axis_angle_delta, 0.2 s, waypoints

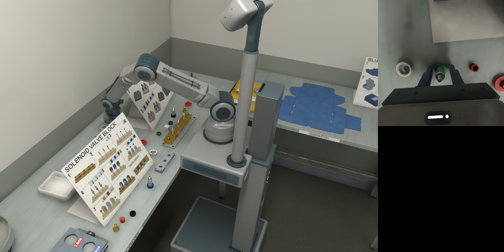R 623 69 17, 4 -17 -98, -98 -20 0, 42. Base. Camera -335 1231 1148, 33 -73 -60, -91 -42 1

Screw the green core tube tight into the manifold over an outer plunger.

position: 0.0 0.0 0.1; gripper: 1.7
base: 0.0 0.0 0.0
